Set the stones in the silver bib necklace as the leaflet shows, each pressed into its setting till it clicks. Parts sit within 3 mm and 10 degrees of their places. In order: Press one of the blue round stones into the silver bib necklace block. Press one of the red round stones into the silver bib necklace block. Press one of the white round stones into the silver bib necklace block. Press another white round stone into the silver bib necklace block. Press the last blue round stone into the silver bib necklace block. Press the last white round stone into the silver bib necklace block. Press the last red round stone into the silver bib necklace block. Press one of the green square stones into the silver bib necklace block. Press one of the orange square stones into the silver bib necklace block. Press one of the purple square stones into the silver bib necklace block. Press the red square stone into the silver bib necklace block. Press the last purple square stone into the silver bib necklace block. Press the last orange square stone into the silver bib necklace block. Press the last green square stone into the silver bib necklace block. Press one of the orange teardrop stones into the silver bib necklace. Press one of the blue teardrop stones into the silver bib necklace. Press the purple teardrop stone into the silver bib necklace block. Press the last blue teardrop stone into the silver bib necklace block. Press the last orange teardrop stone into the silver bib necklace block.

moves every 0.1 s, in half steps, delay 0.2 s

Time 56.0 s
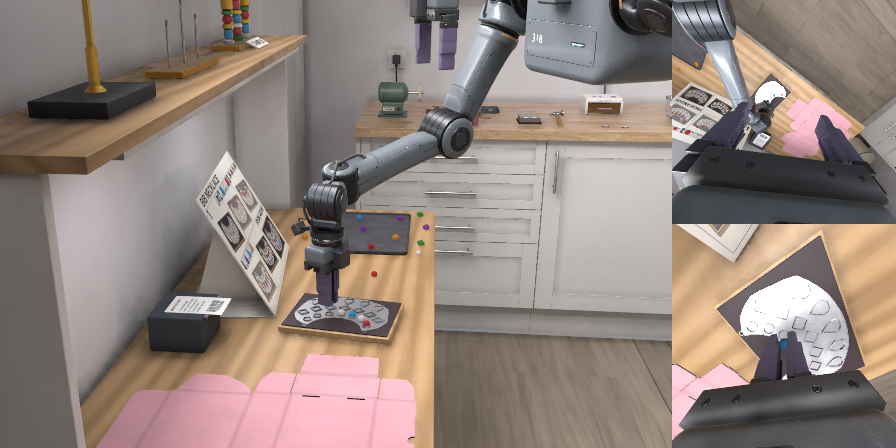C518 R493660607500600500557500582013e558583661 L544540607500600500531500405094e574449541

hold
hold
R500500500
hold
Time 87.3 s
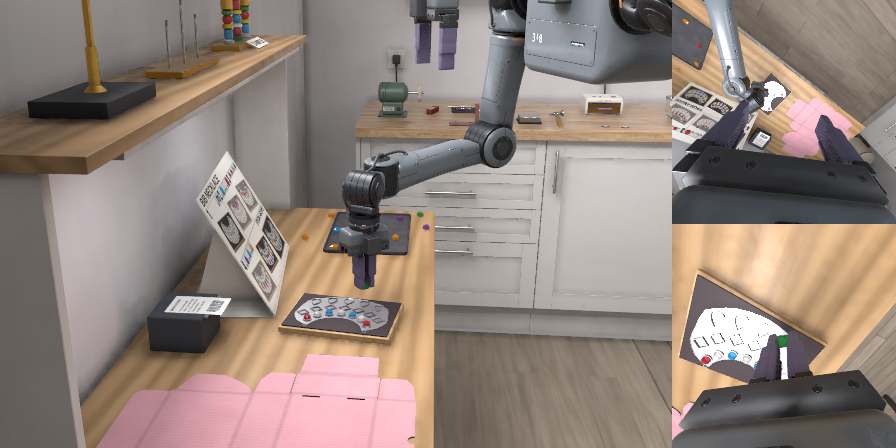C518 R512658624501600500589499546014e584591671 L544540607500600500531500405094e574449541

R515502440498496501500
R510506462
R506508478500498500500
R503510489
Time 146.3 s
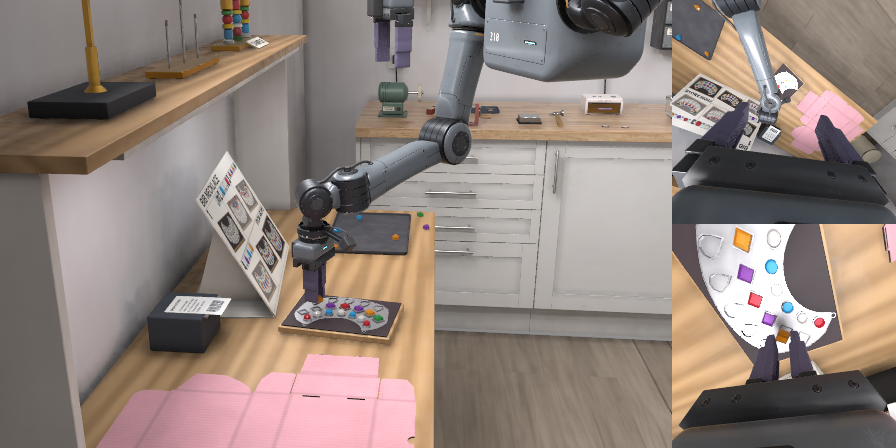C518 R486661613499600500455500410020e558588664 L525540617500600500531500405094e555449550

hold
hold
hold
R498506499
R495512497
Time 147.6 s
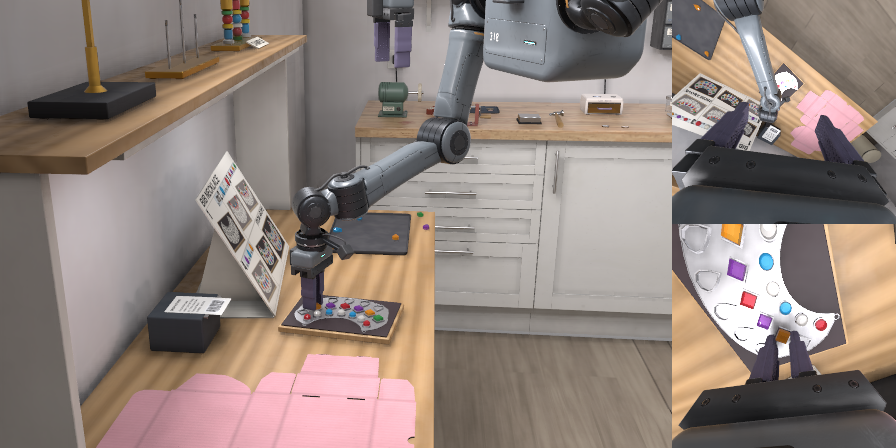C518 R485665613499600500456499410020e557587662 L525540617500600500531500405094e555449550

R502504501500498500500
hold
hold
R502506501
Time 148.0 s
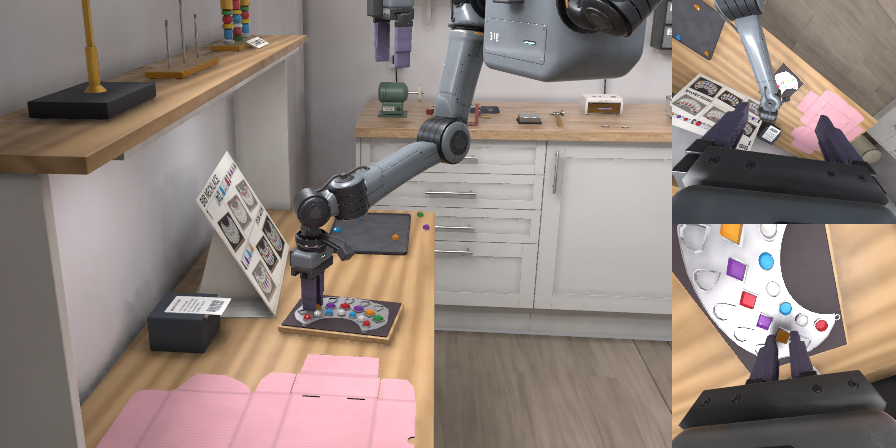C518 R485666613499600500456499410020e557587662 L525540617500600500531500405094e555449550

R502508501
hold
hold
R502506501
R502502499500500500515
R502502499500500500504
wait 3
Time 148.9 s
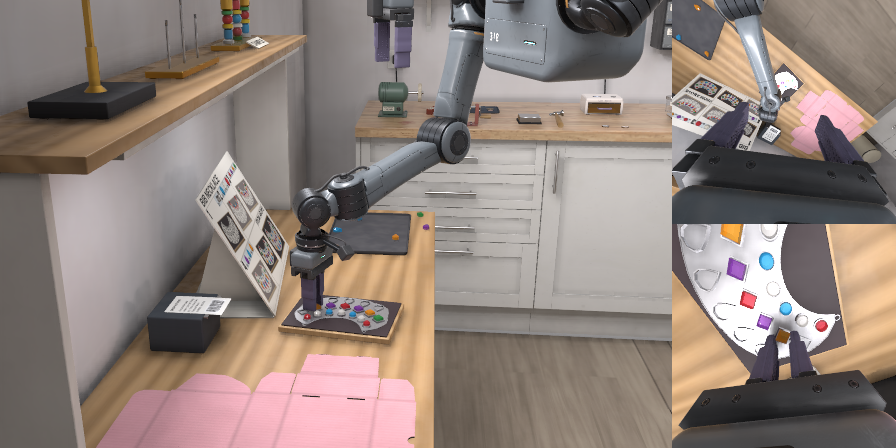C518 R485666613499600500456499410020e557587662 L525540617500600500531500405094e555449550

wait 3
R500500500
R498498499500500500476
hold
hold
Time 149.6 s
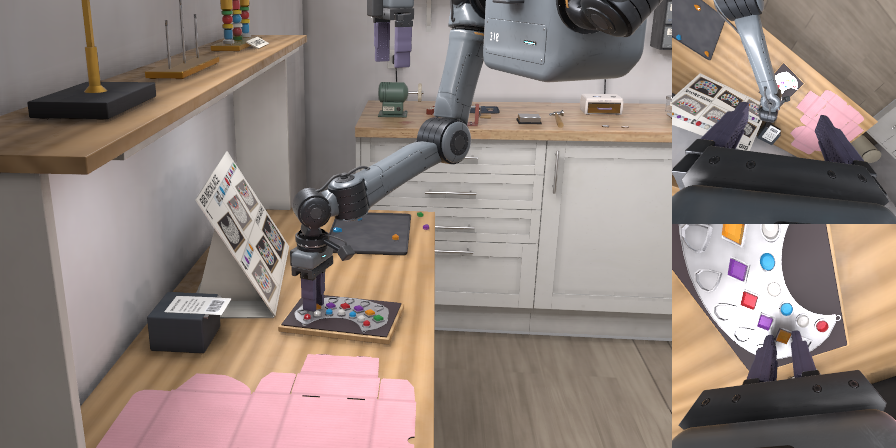C518 R486666613499600500456500410024e557587662 L525540617500600500531500405094e555449550

R500498500
hold
hold
hold
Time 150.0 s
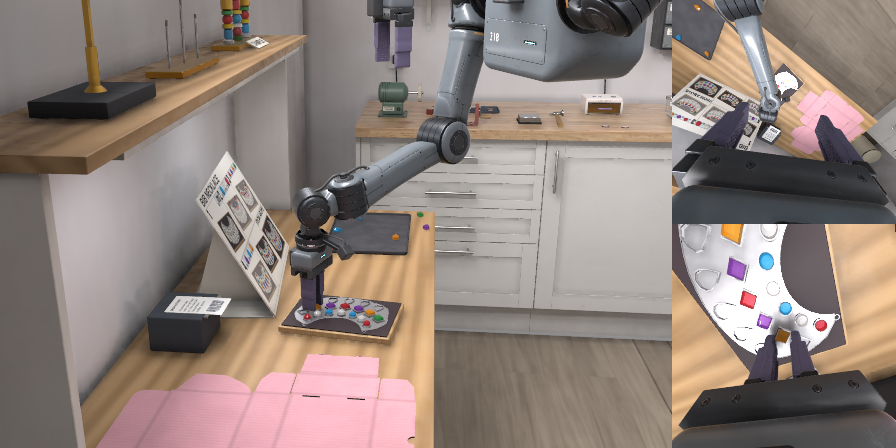C518 R485665613499600500456499410020e557587662 L525540617500600500531500405094e555449550

hold
R500502500
R500506500
hold
R501508502
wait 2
R501504502
R500502500
R500500500
hold
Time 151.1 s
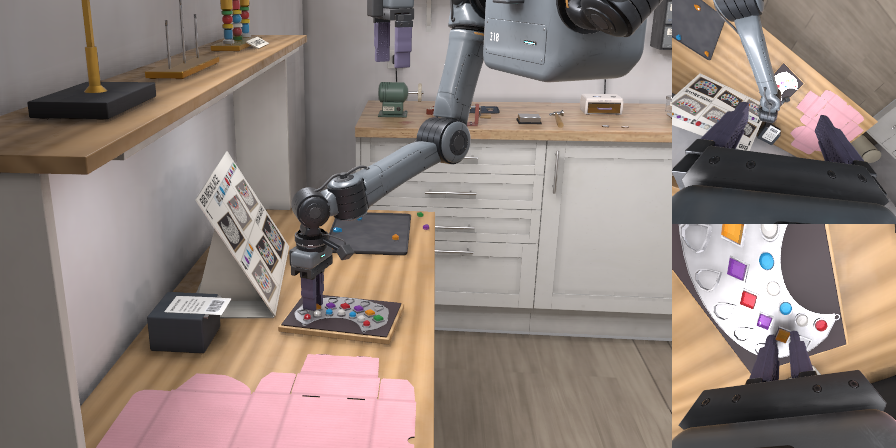C518 R485665613499600500456500410019e557587662 L525540617500600500531500405094e555449550

hold
R500502500
R500504500500500500515
R500504500500500500505
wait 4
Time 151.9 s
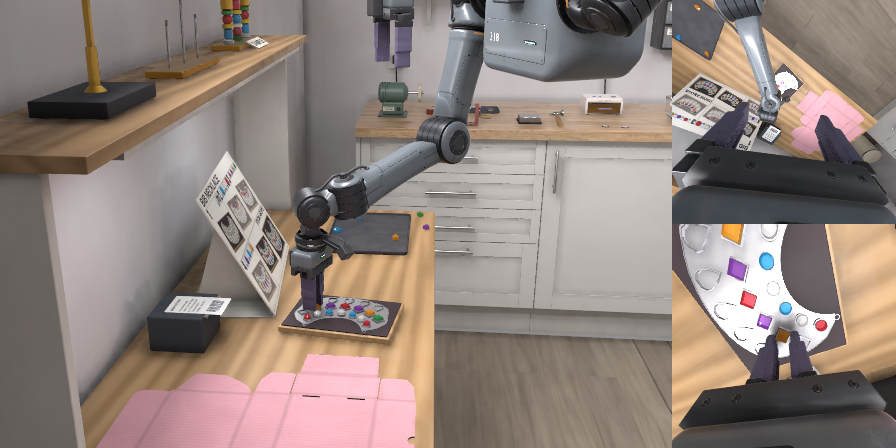C518 R485665613499600500456500410019e557587661 L525540617500600500531500405094e555449550

hold
hold
R501490502
R501478504
R500472516500498500500
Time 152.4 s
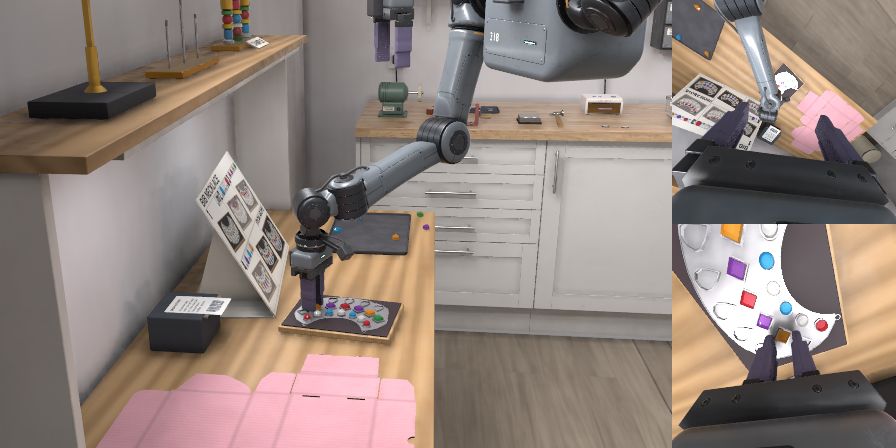C518 R485666613499600500456500410024e557587661 L525540617500600500531500405094e555449550

R500472537500496500503
R498484569500494500500
R496498599500490500500
R497504621500488500500
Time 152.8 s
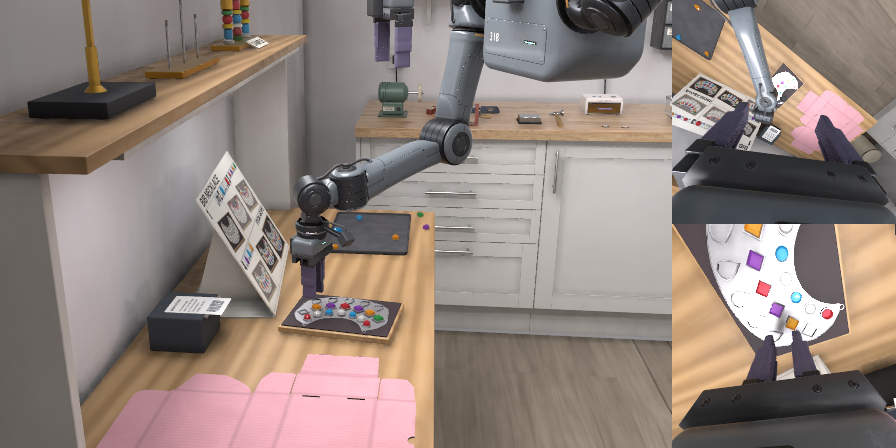C518 R485660619499600500458499409024e559589666 L525540617500600500531500405094e555449550

R498502631500486500500
R502500636500486500500
R504498636500486500500
R509500634502486499500
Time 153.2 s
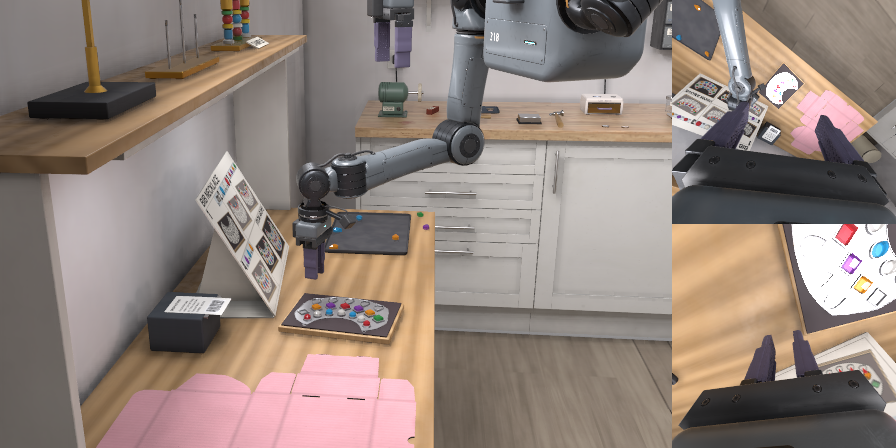C518 R485660646499600499467499406027e567592677 L525540617500600500531500405094e555449550

R515504631502486499500
R518504630500486500500
R523502631500486500500
R531500630502486499500
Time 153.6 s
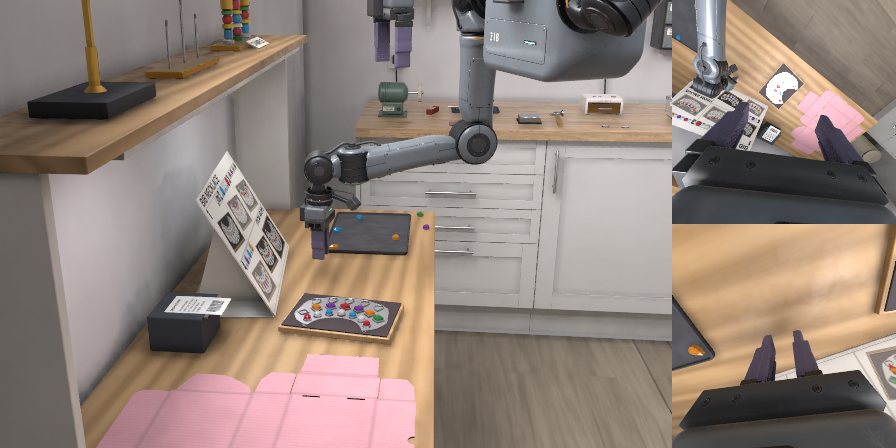C518 R487660672499600499476499403027e577592683 L525540617500600500531500405094e555449550

R541498628502486499500
R547498622500486500500
R551500619500486500500
R555500618502486499500
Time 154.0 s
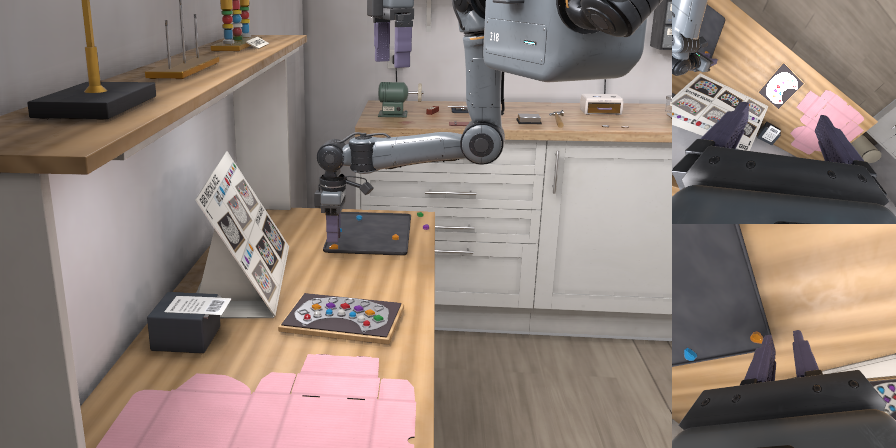C518 R496660705499600499489499401027e582592682 L525540617500600500531500405094e555449550

R561498618502486499500
R571500616500486500500
R575502610500488500500
R575500608502488499500
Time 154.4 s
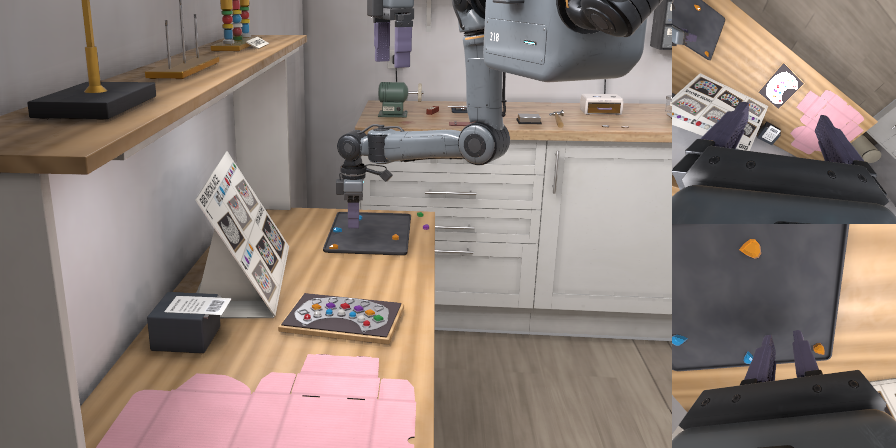C518 R510660731499600499500499400027e583592679 L525540617500600500531500405094e555449550

R577500608502486499500
R583504606502486499500
R589508600502486499500
R592512593500486500500
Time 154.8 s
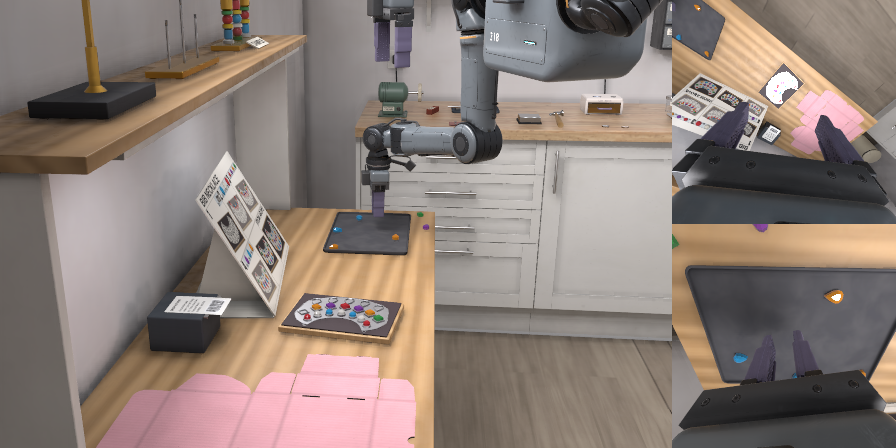C518 R527660754499600499510499401027e579592681 L525540617500600500531500405094e555449550

R590516589500486500500
R577516579502488499500
R565514565502490499500
R547514545
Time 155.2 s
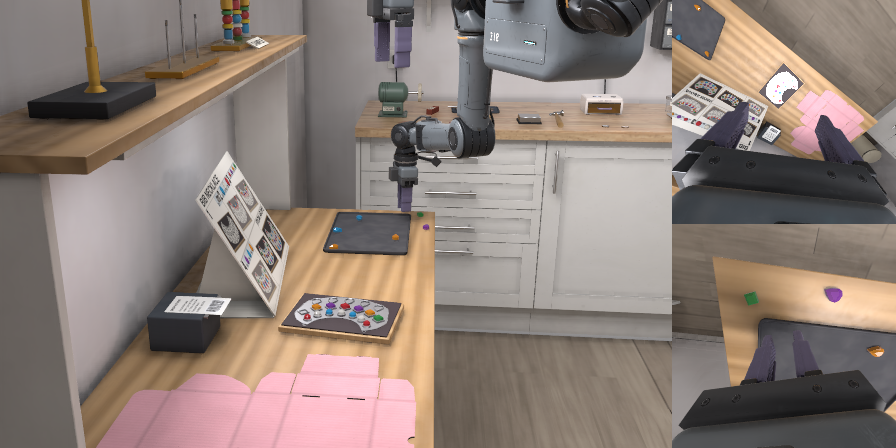C518 R547663774499600499521499402027e577592692 L525540617500600500531500405094e555449550

R531512531500496500500
R519510518
R508506508
R502504501
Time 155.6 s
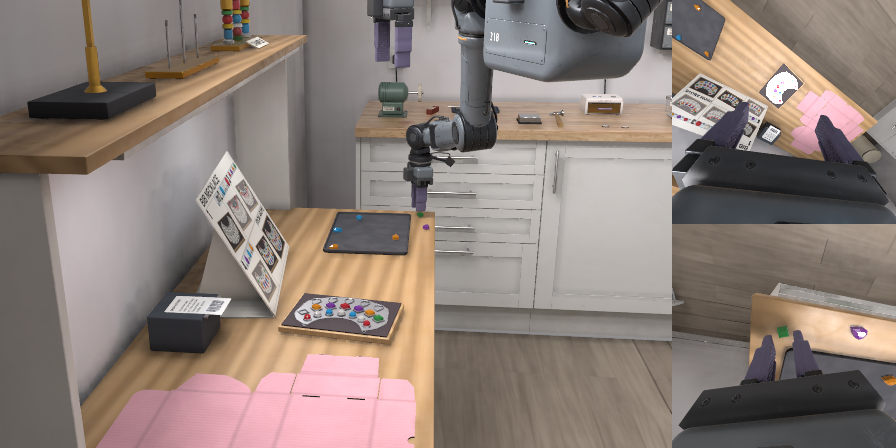C518 R557666784499600499526499403027e580590702 L525540617500600500531500405094e555449550

hold
R501500502
hold
R500500500
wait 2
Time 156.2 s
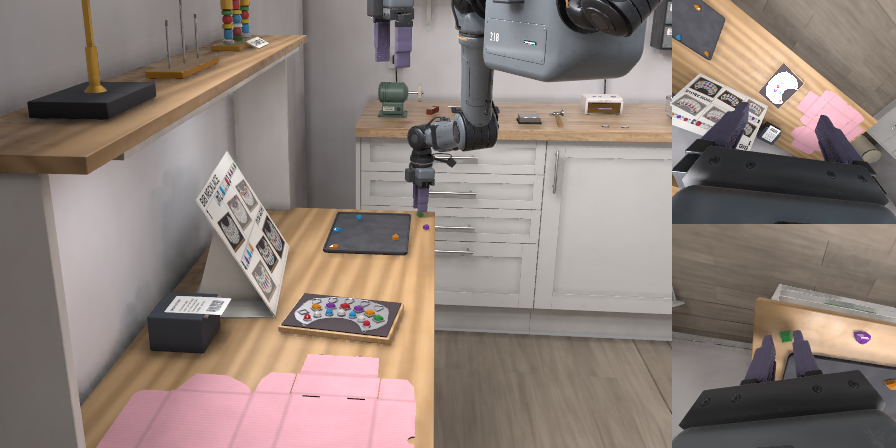C518 R557667784499600499526499403027e581590703 L525540617500600500531500405094e555449550

R499502496
R498506494
R499510496
R500510500
R500510500
R499512498
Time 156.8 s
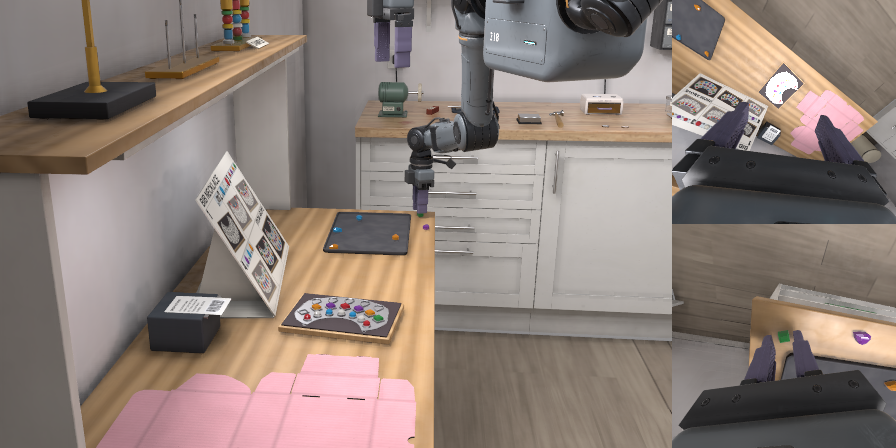C518 R557668783499600499526499403027e582590703 L525540617500600500531500405094e555449550

R499510498
R500506500
hold
hold
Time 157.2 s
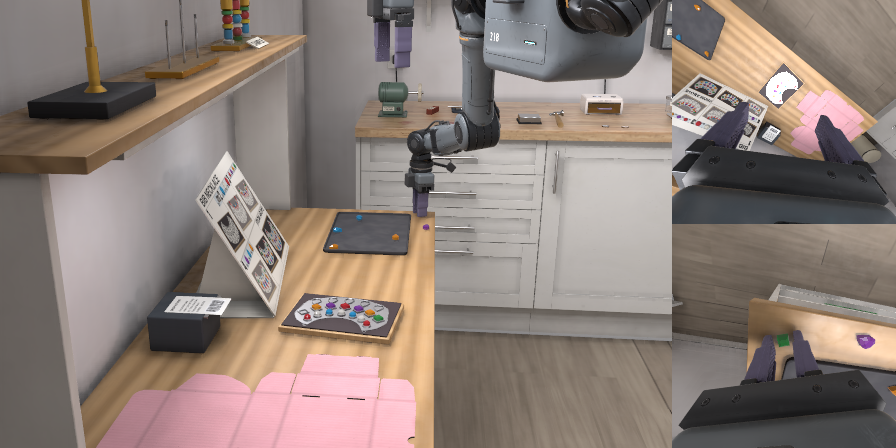C518 R557670783499600499526499403027e582590703 L525540617500600500531500405094e555449550

R500500500500498500473
hold
hold
hold
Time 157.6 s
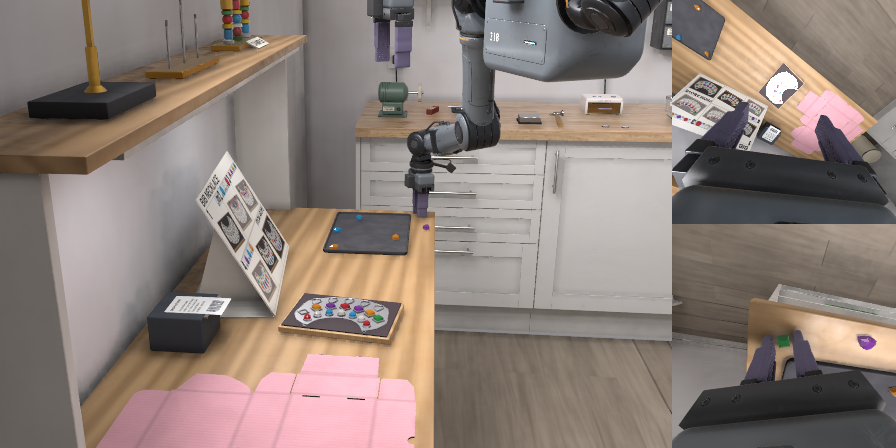C518 R557671783499600499526499404027e583590703 L525540617500600500531500405094e555449550

hold
hold
hold
hold
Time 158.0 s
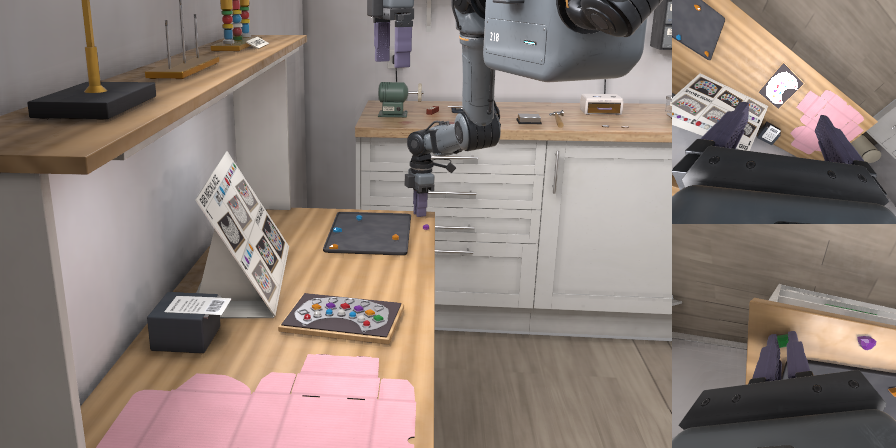C518 R557671783499600499527499404014e583590703 L525540617500600500531500405094e555449550

R500488500
R498476499
R487470491
R475470478
R453474455499498498500
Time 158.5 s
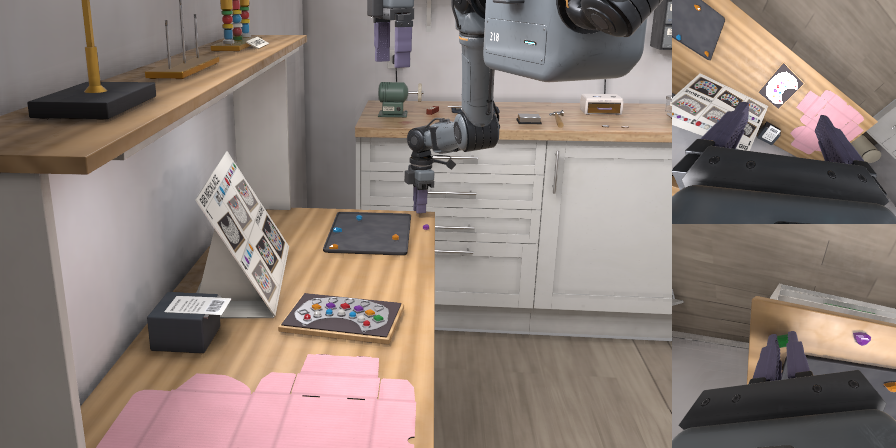C518 R557668783499600499527500404014e582590702 L525540617500600500531500405094e555449550

R428478434499496498500
R413484416500494500500
R408490407
R409496402500496500500
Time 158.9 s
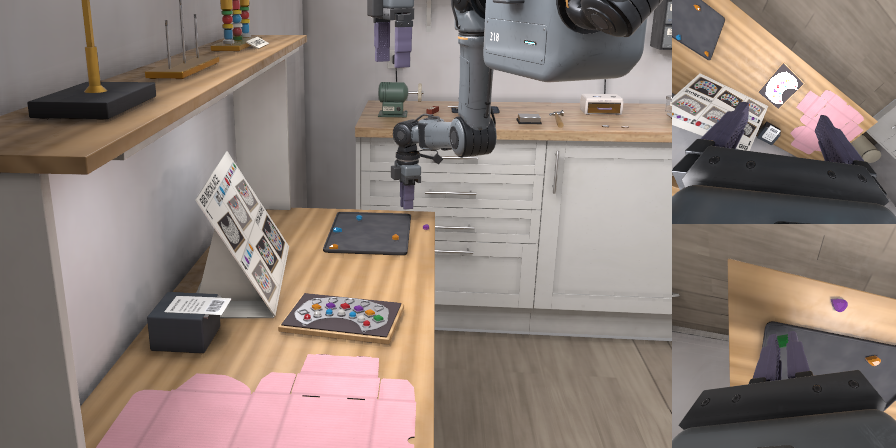C518 R544661772500600500528500404014e578592694 L525540617500600500531500405094e555449550

R411498402498494501500
R415500399498494501500
R416500396500494500500
R419500393501494502500
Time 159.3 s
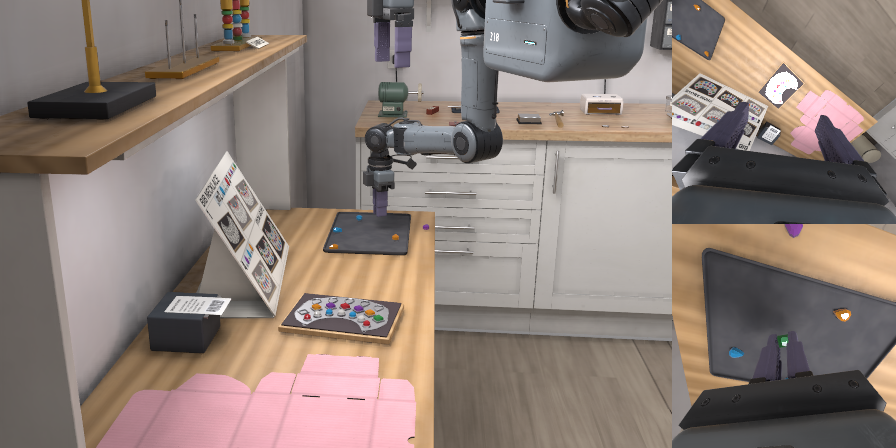C518 R524660750500600499532500405014e579592684 L525540617500600500531500405094e555449550

R423498392499494502500
R429498389498494501500
R434498387500494500500
R440498384
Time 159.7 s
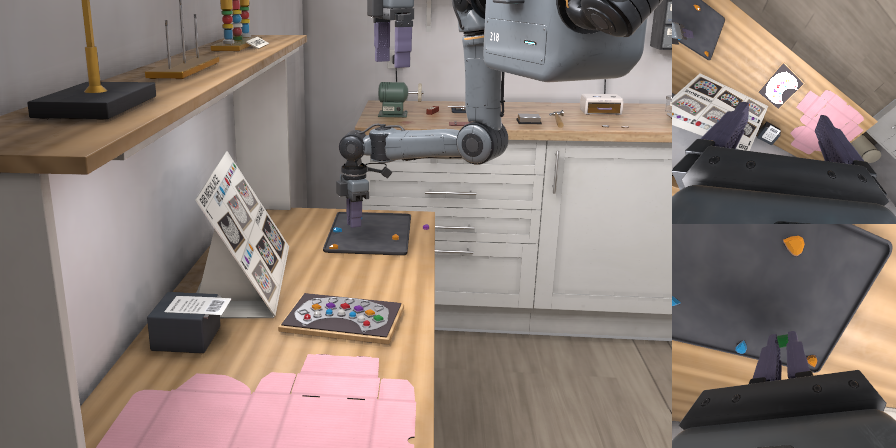C518 R508660730499600500536500407014e582592682 L525540617500600500531500405094e555449550

R443498381498496501500
R450498375498494501500
R459502372498494501500
R469502372498494501500
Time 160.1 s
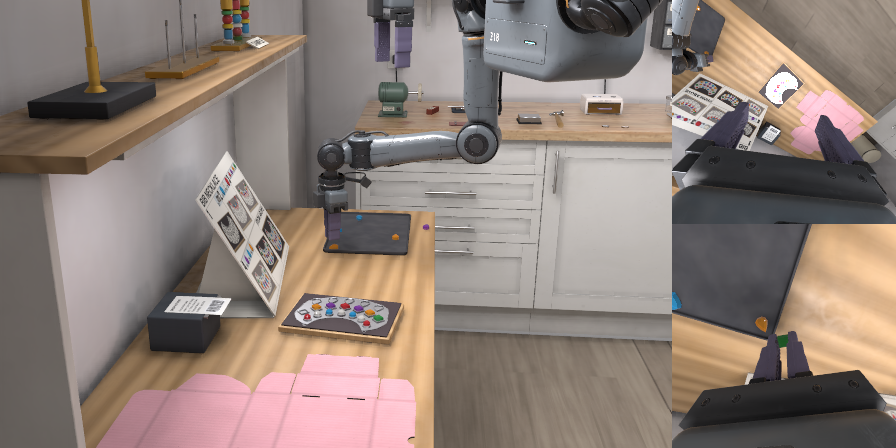C518 R492660701500600500540500408014e580592684 L525540617500600500531500405094e555449550

R473496370498494501500
R475496368500494500500
R477498369500494500500
R481500368498494501500
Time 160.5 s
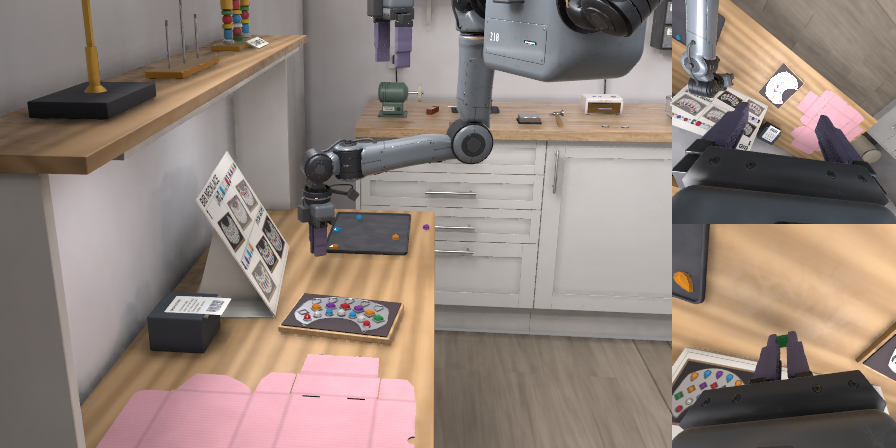C518 R486660676500600499543499410014e575592684 L525540617500600500531500405094e555449550

R487500367498494501500
R493500365
R497500366500496500500
R498500378500494500500
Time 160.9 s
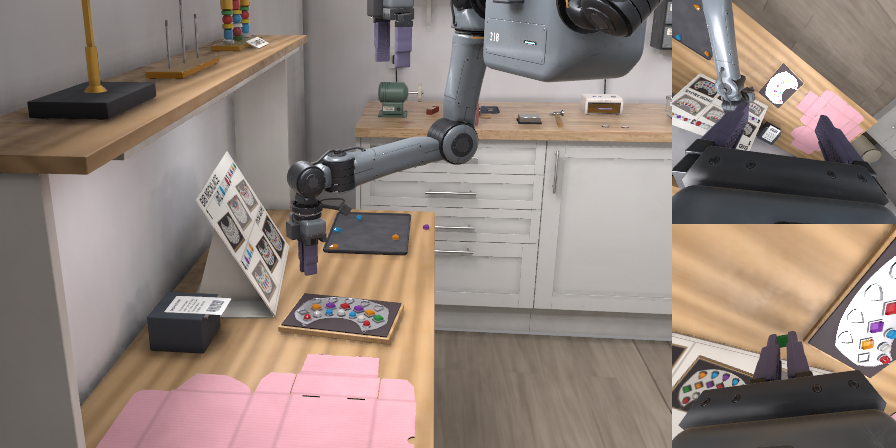C518 R481660643500600500548500412014e564592680 L525540617500600500531500405094e555449550

R497498397498494501500
R499500419498496501500
R502502439
R502504460500498500500
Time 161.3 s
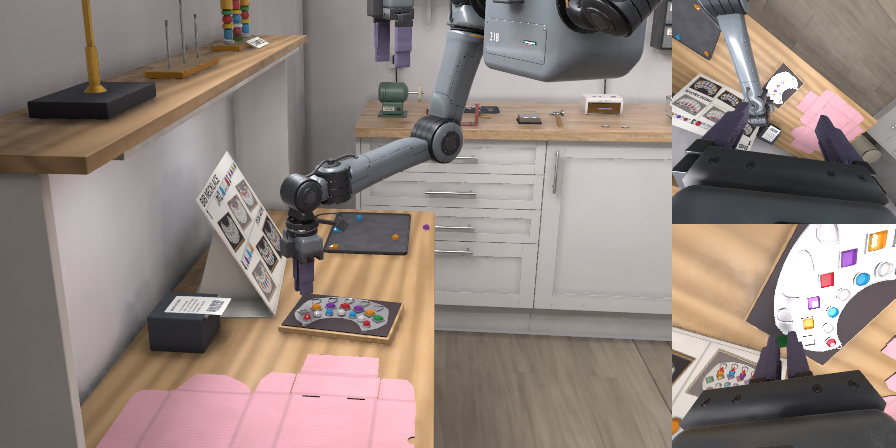C518 R480660620500600500551500414014e554588669 L525540617500600500531500405094e555449550

R500504475
R500506485
R502506491
R501506498
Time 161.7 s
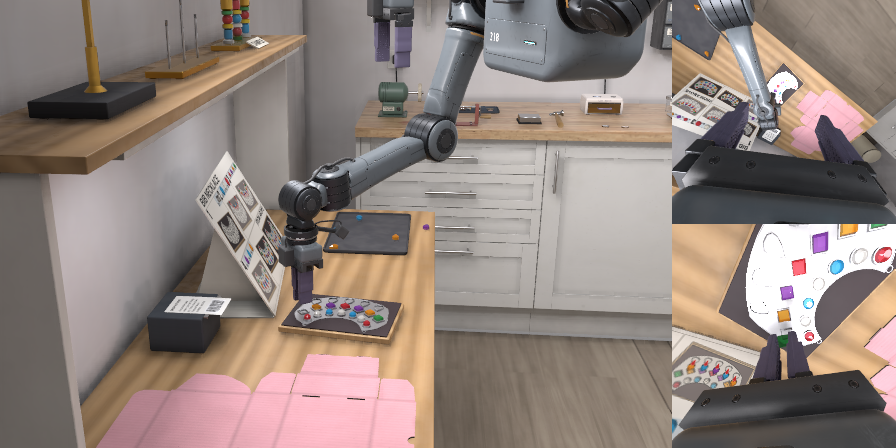C518 R480660610500600500552500414014e550586664 L525540617500600500531500405094e555449550

hold
hold
hold
R500502500
hold
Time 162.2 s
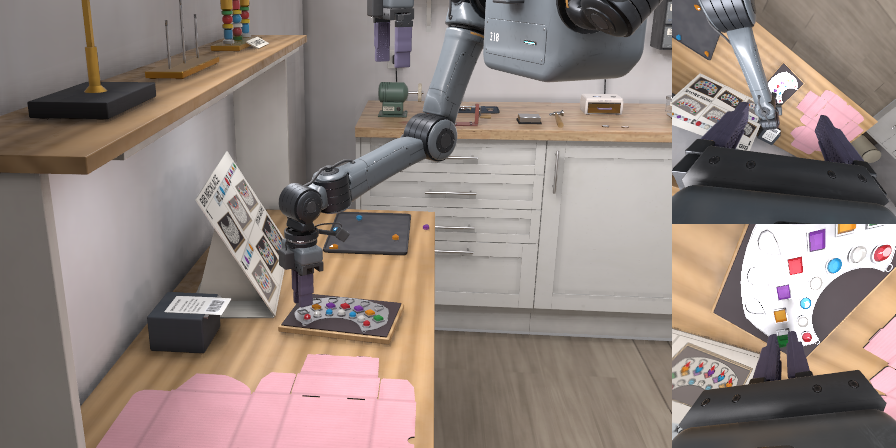C518 R480661609500600500552500414014e550586663 L525540617500600500531500405094e555449550

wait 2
R500502500
R500508500
R498510501
R498510501
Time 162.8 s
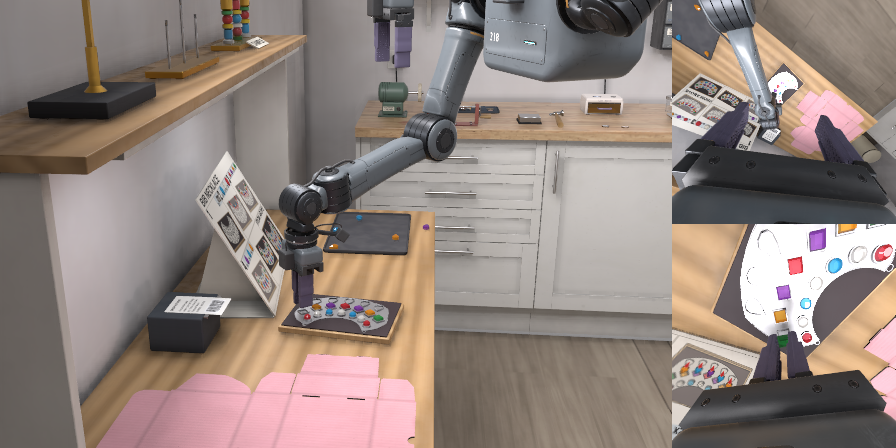C518 R480662609500600500552500414014e550586663 L525540617500600500531500405094e555449550

R500510500
R500508500
R500506500
R500506500
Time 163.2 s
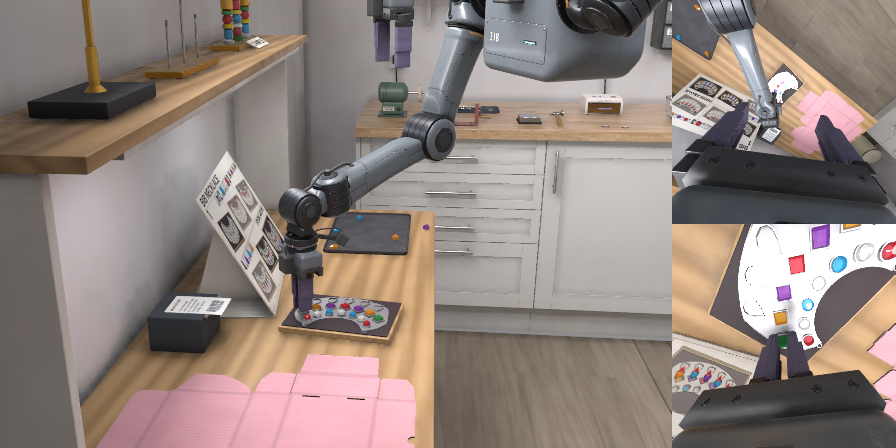C518 R480664609500600500552500414014e549585662 L525540617500600500531500405094e555449550

R500506500
hold
hold
hold
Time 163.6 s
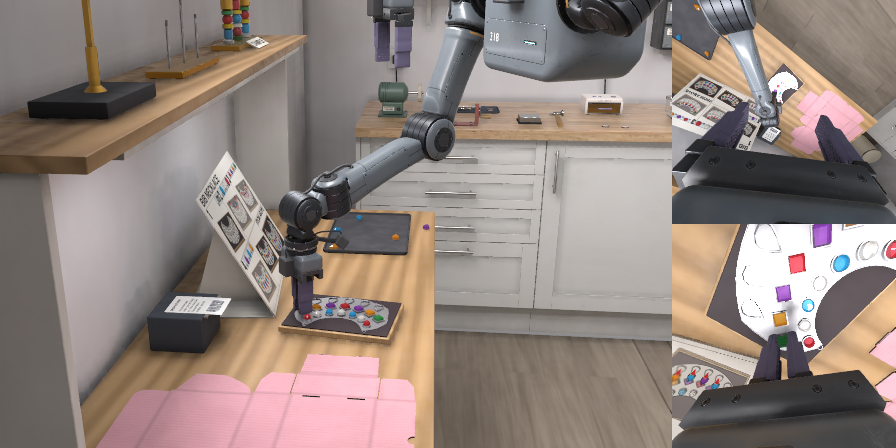C518 R480666609500600500552500414014e549585662 L525540617500600500531500405094e555449550

hold
hold
R501504502
hold
R501504502
hold
hold
R501506502
R501508502
hold
hold
R501506502
R501502502500500500514
R501502502500500500504
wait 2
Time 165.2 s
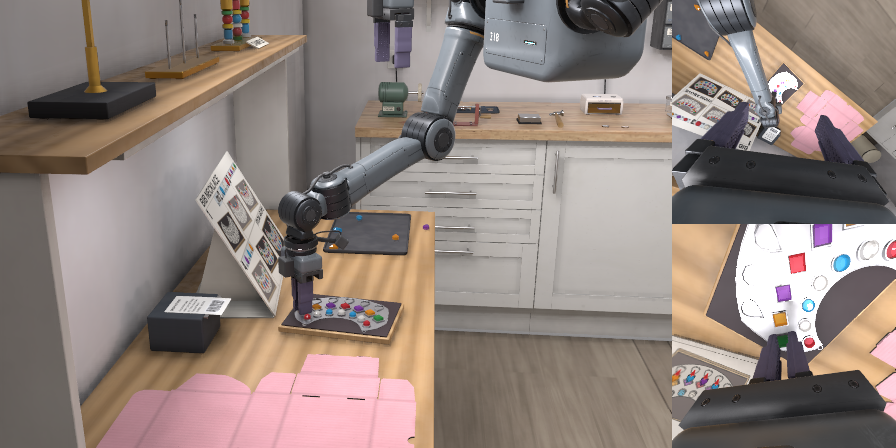C518 R480666609500600499552500414014e549585662 L525540617500600500531500405094e555449550

hold
hold
hold
R500494500
R500490500501500502491
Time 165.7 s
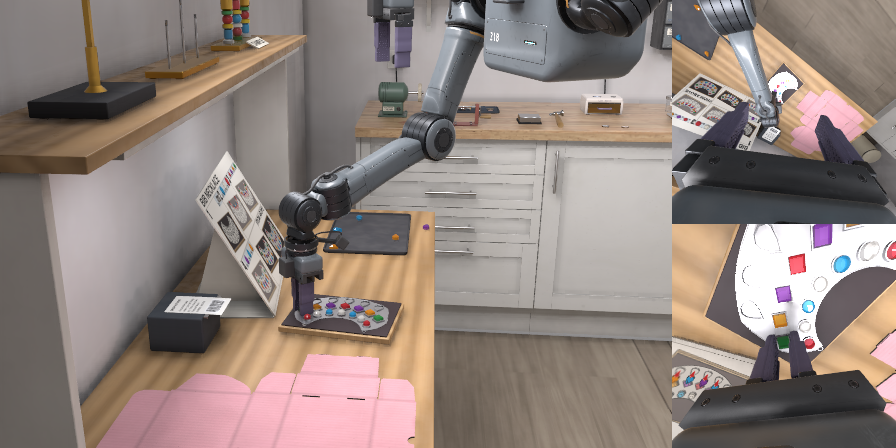C518 R480666609500600499552500414019e549585662 L525540617500600500531500405094e555449550

R500492500500500500491
R500498500500500500493
R499500498500500500493
R500500500500500500493
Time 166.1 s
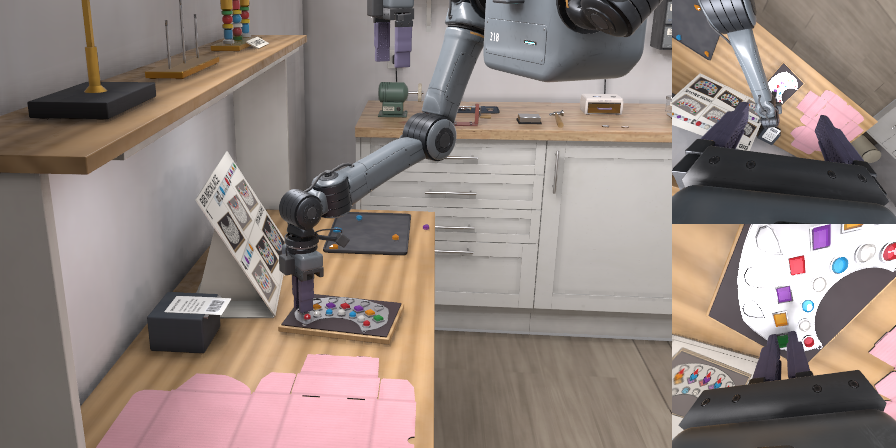C518 R480665609500600499552500414014e549585663 L525540617500600500531500405094e555449550

hold
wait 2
R500504500
R500508500
R499506498
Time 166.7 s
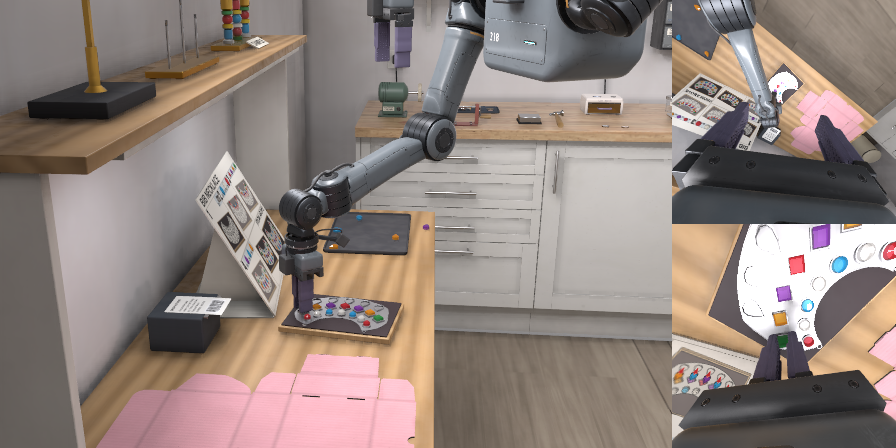C518 R480665609500600499552500414014e549585663 L525540617500600500531500405094e555449550

hold
R498502501
hold
hold
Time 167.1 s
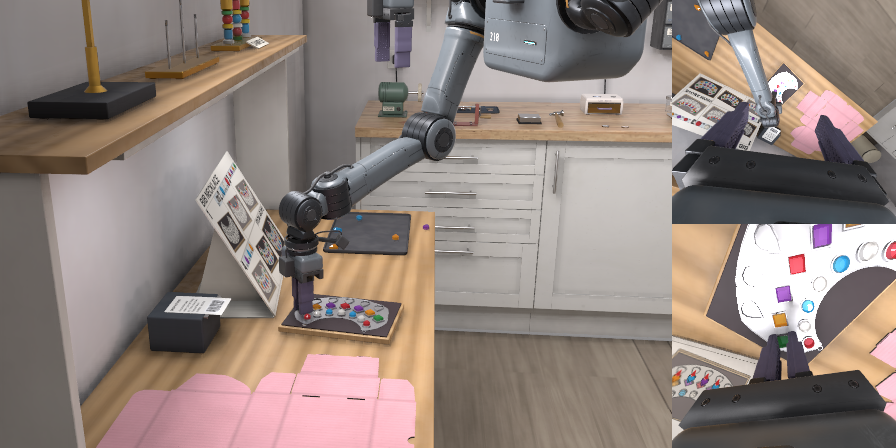C518 R480666609500600499552500414014e549585662 L525540617500600500531500405094e555449550

R500500500
R500498500
hold
hold
R498500501
R498502501500500500514
R498502501500500500504
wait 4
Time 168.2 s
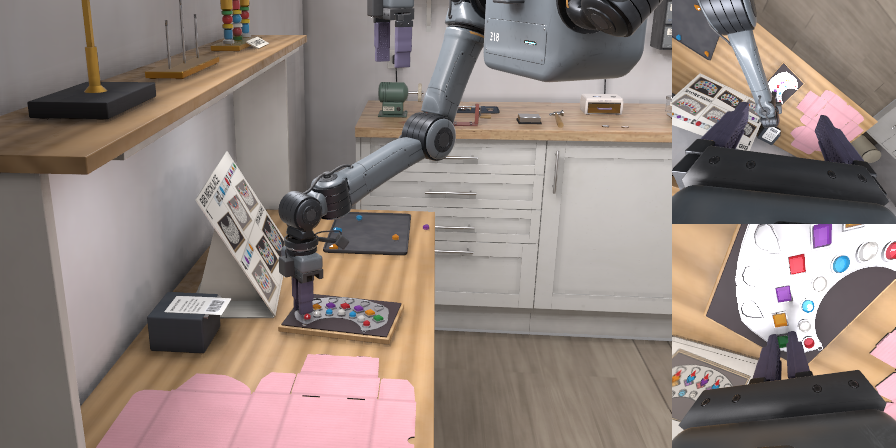C518 R480666609500600499552499414014e549585662 L525540617500600500531500405094e555449550

hold
R502490499
R501478502
R498470515500498500500
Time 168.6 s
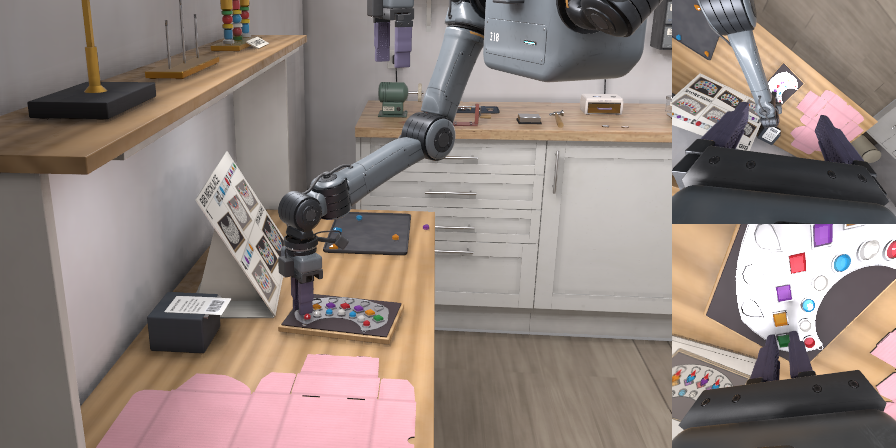C518 R480666609500600499552500414018e549585662 L525540617500600500531500405094e555449550

R493470535500494500510
R489478567500488500500
R484488595500482500500
R482496617500480500500
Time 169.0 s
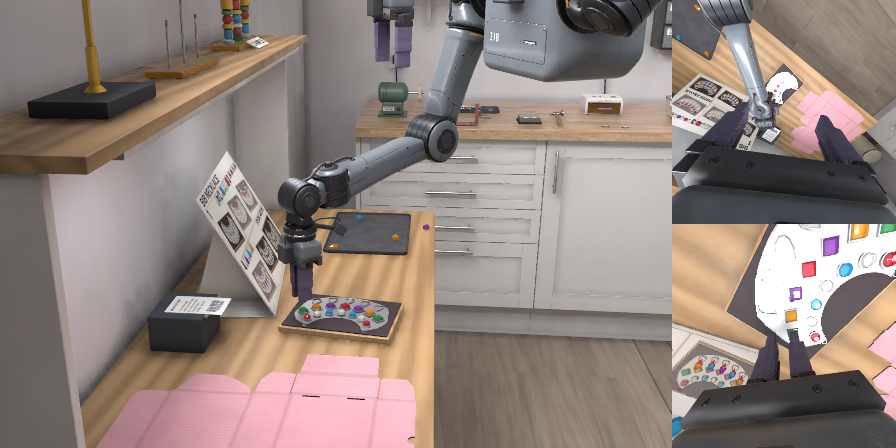C518 R479659614500600499555500416018e551587665 L525540617500600500531500405094e555449550

R482498625500478500500
R487500630500478500500
R492504633500478500500
R505504633502476499500
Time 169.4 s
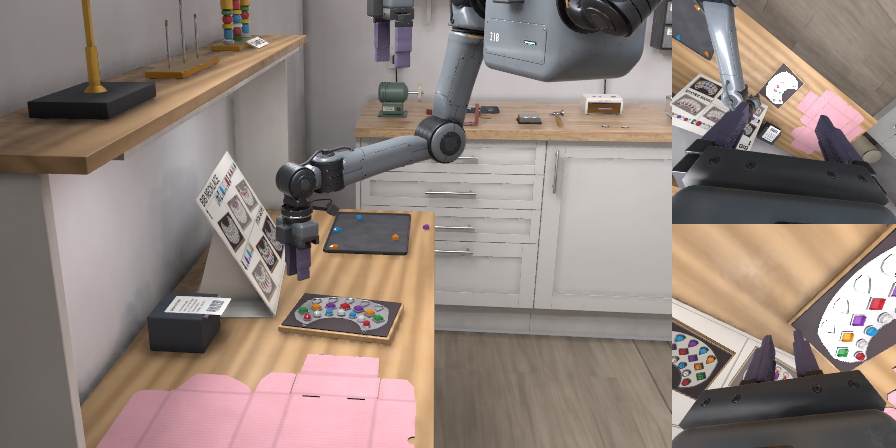C518 R476658640499600499567500426028e557590676 L525540617500600500531500405094e555449550

R516504635502476499500
R527502631500478500500
R538500624500478500500
R553500618500478500500
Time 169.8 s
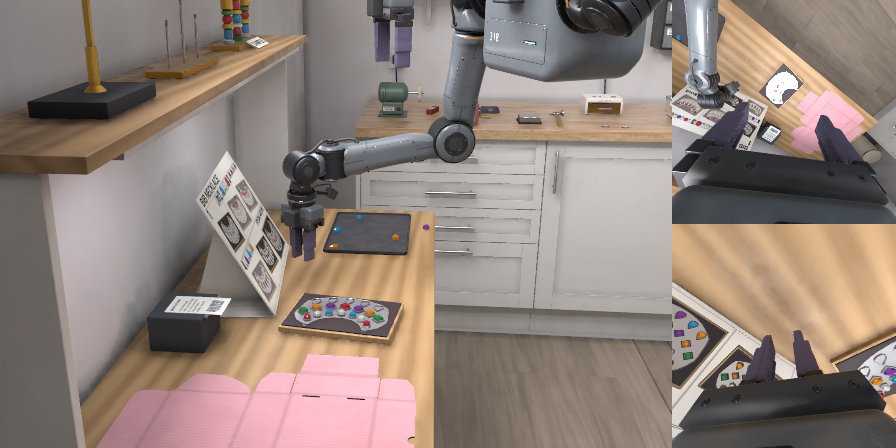C518 R478659670500600499579500439028e564592684 L525540617500600500531500405094e555449550

R564498615502478499500
R577500608502476499500
R583502602500476500500
R593506591500478500500
